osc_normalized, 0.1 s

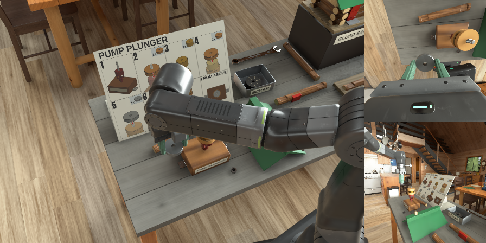R 458 234 201, 0 0 -100, -16 -99 0, 49. Base. Camera 42 487 952, 50 -33 -80, -55 -83 1

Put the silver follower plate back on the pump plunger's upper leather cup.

[0.024, -0.144, 0.023, 0.000, 0.000, 0.000, 0.38, 0.000, 0.000, 0.000]
